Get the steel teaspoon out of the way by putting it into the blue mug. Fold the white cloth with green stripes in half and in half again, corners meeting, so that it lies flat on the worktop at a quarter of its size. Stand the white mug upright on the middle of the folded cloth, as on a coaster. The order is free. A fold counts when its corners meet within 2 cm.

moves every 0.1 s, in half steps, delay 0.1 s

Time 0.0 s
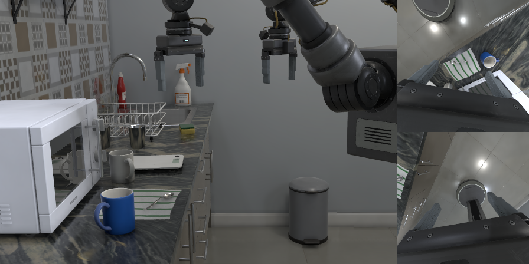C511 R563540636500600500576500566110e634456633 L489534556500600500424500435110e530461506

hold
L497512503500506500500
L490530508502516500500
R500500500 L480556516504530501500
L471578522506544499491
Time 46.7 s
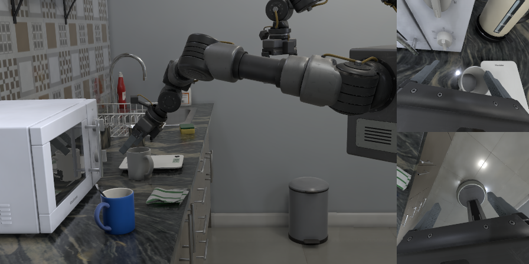C511 R563540636500600500576500565110e634456633 L441590634434573516524500597104e502516568

L511498507500500498500
L529498517500500492500
L549498529497502487500
L561500538495502485500
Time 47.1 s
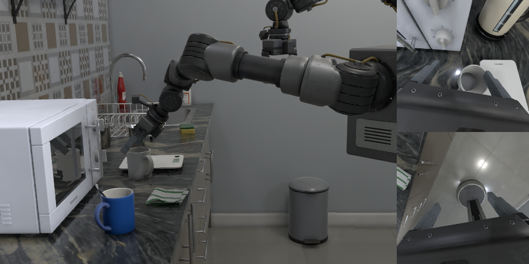C511 R563540636500600500576500565110e634456633 L443590636435574516524500597104e503515569

L548514535497502487500
L513536525498502491500
L481554512
L467558509
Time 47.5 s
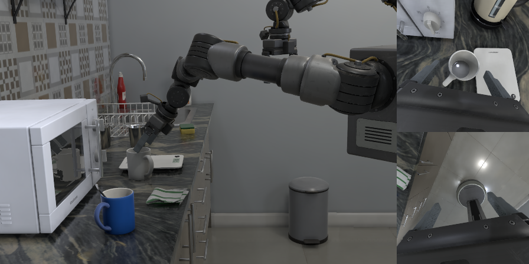C511 R564540636500600500576500565110e634456633 L451592642442580515525500597104e506517575

L470552508
L475542509
L484528507e502536509
hold
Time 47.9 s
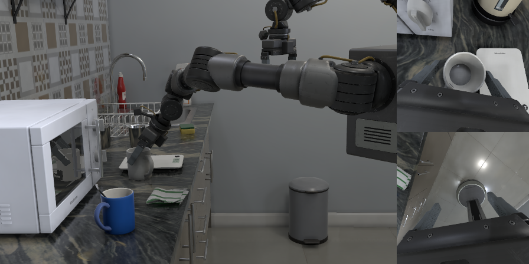C511 R563540636500600500576500566110e634456633 L446602643442580515526500597104e507525580

hold
hold
hold
hold
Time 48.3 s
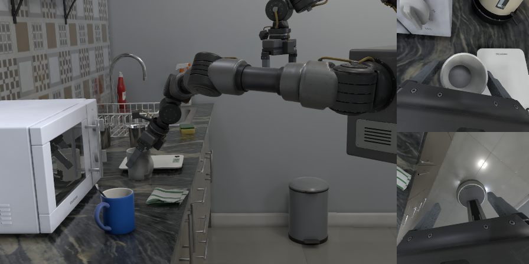C511 R563540636500600500576500565110e634456633 L445604644442580515526500597104e507528580

hold
L500500498500500500460
L500500498500500500460
L500500500500500500460
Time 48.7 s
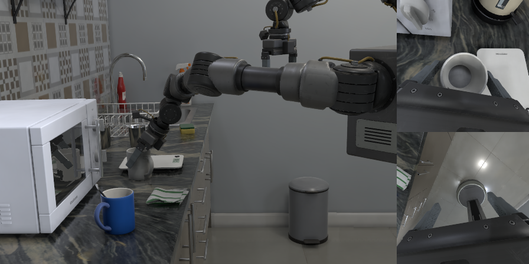C511 R563540636500600500576500565110e634456633 L445604644442580515526500597104e507528580

hold
hold
hold
hold
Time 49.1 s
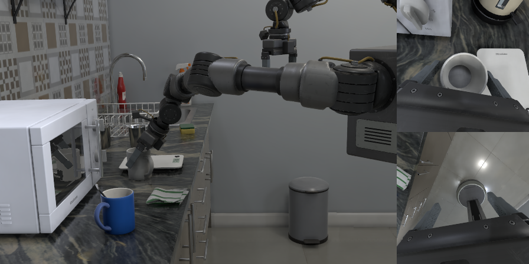C511 R563540636500600500576500565110e634456633 L445604644442580515526500597103e507528580

L500500498500500500460
L500500498500500500460
L500500498500500500490
L500500500500500500490
L500500500500500500490
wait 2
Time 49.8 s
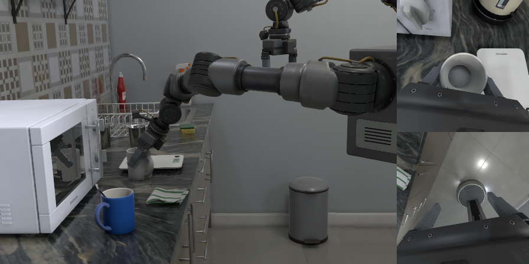C511 R563540636500600500576500565110e634456633 L445604644442580515526500597079e507528580

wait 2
L501486496
L504472491
L511460478
L520462466
L521468462
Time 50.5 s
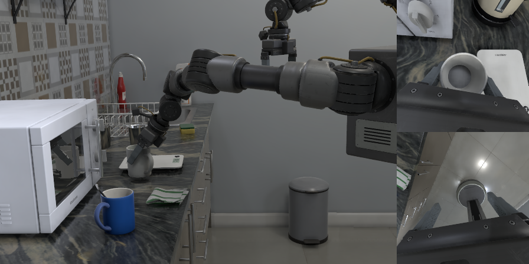C511 R563540636500600500576500565110e634456633 L445601643442580515526500597079e505525577

L515474470
L508484483
hold
hold
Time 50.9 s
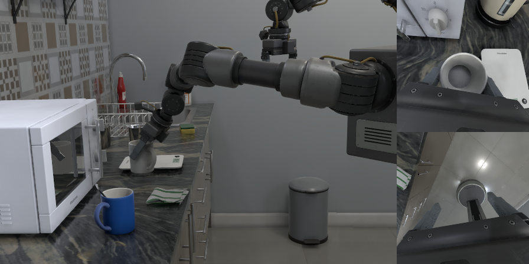C511 R563540636500600500576500565110e634456633 L448596636442580516526500597079e502520570

hold
hold
hold
L513498480
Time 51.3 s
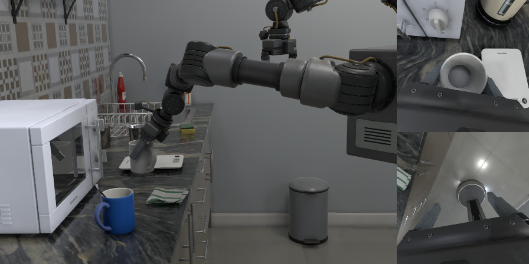C511 R563540636500600500576500565110e634456633 L448596636442580515526500597079e502520570

L524498458500504500500
L534496432500506500500
L541494415500508500500
L545496408500508500500
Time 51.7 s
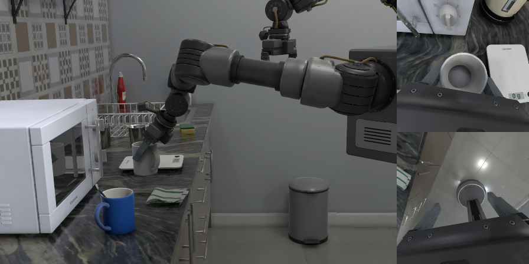C511 R563540636500600500576500565110e634456633 L452596628442580517528500596079e499518562

L547496406500508500500e479484401
L547498408500508498500e484486404
L547498408500508498500
L546498406498508500500
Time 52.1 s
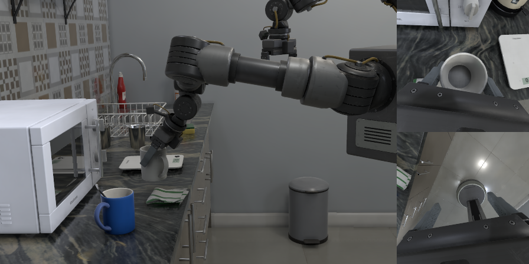C511 R563540636500600500576500565110e634456633 L460595613443580520533500594079e495515543

L545498408498508500500
L541506417498506500500
L536518432500504500500
L522528458
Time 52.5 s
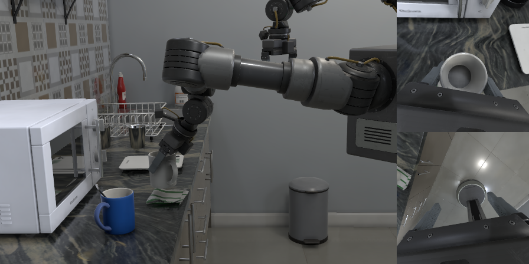C511 R563540636500600500576500565110e634456633 L469596594444580523538500593079e494516526

L510532482
L503522497
hold
hold
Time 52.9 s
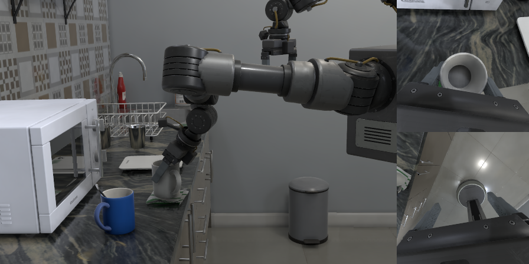C511 R563540636500600500576500565110e634456633 L471601590444580523538500592079e493520521

hold
hold
L500498500
L500502500
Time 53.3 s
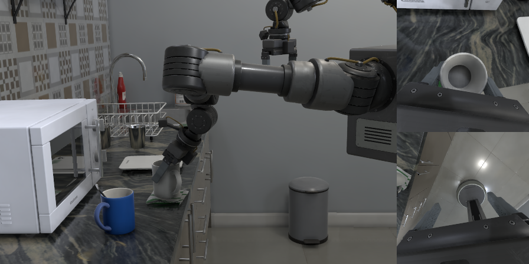C511 R563540636500600500576500565110e634456633 L471601590444580523538500592079e493520521

L500506500e500500500
L502508500e500500500
L502508500500502500500e500502502
L502506500e500502500
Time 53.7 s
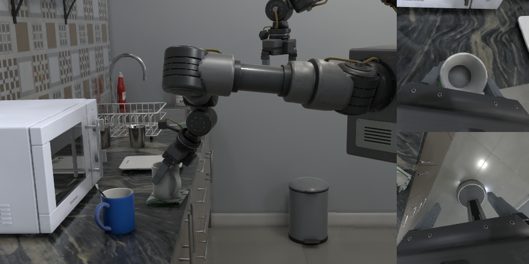C511 R563540636500600500576500565110e634456633 L471602590444580523538500592079e493520521

hold
hold
hold
L500502500500500500525
hold
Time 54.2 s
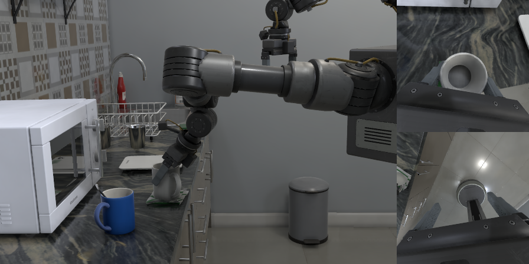C511 R563540636500600500576500565110e634456633 L471603590444580524539500592079e493520521

hold
hold
L502496498
L509484496
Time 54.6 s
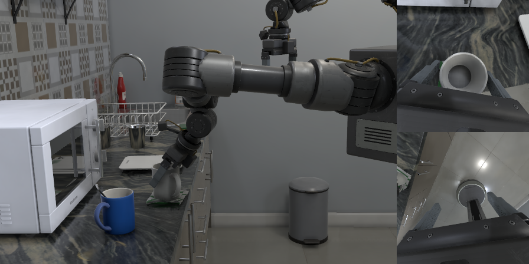C511 R563540636500600500576500565110e634456633 L471603590444580524539500592104e493520521

L516468493
L525450491
L529438488
L534432487
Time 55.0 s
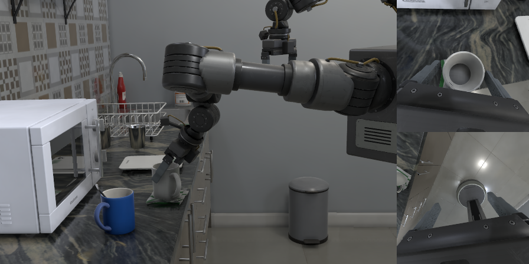C511 R563540636500600500576500565110e634456633 L473598589445580524539500592104e494518520

L534432487e514442501
L534432487e518430502
L532436487e522426501
L527446490e521436498
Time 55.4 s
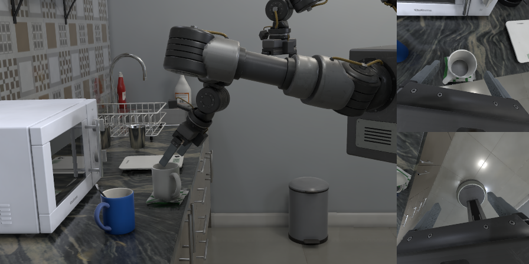C511 R563540636500600500576500565110e634456633 L479586587444580524539500592104e496508519

L518462492e517454498
L509478496
hold
hold
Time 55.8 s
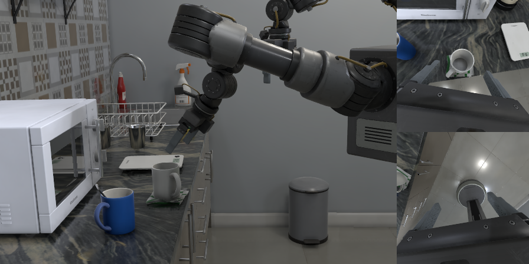C511 R563540636500600500576500565110e634456633 L483578585444580524539500592104e499499518

hold
hold
hold
hold
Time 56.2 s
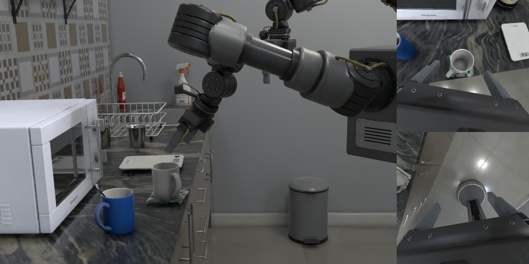C511 R563540636500600500576500565110e634456633 L483578585444580524539500592104e499498519

hold
hold
hold
hold
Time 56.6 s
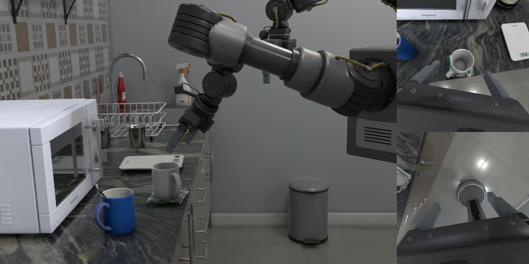C511 R563540636500600500576500565110e634456633 L483578585444580524539500592104e499499519

hold
hold
hold
hold
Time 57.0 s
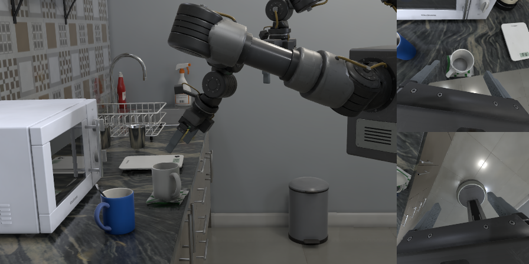C511 R563540636500600500576500565110e634456633 L483578585444580524539500592104e499499519

done
